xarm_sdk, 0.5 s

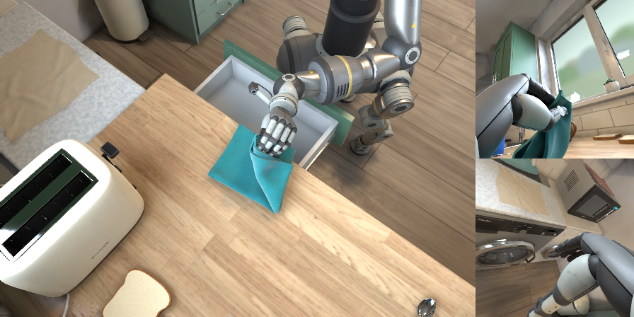R 550 23 1115, 1 0 -100, 100 0 1, 81, tips 13 -10 103, 18 89 104, 3 89 105, -11 90 102, -24 88 86. L 426 613 1002, 57 78 -25, 21 -43 -87, 0, tips 21 -42 101, 18 -52 106, 5 -41 103, -11 -41 102, -23 -44 92. Camera 481 965 1696, -1 -43 -90, -99 9 -4
right.set_servo_cartesian([550.1, 22.6, 1114.8, 179.7, -0.1, 90.0])
right.set_gripper_position(850)
right.move_thumb(12.5, -10.3, 103.3)
right.move_index(17.7, 89.0, 104.3)
right.move_middle(3.3, 89.5, 105.3)
right.move_ring(-10.5, 89.9, 102.2)
right.move_little(-23.7, 87.8, 85.8)
left.set_servo_cartesian([425.5, 613.3, 1001.7, -105.8, -24.6, -29.5])
left.set_gripper_position(0)
left.move_thumb(21.2, -41.9, 101.3)
left.move_index(17.8, -52.3, 106.5)
left.move_middle(4.9, -41.2, 102.6)
left.move_ring(-10.7, -41.1, 102.4)
left.move_little(-22.7, -43.6, 91.5)

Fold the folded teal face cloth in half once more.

right.set_servo_cartesian([550.2, 22.6, 1114.7, 179.7, -0.1, 90.0])
left.set_servo_cartesian([448.0, 598.7, 989.1, -109.0, -12.7, -32.3])
left.move_thumb(19.2, -72.9, 77.4)
left.move_index(15.6, -23.0, 92.2)
left.move_middle(4.5, -35.8, 99.1)
left.move_ring(-10.7, -41.5, 102.4)
left.move_little(-22.8, -44.0, 91.6)
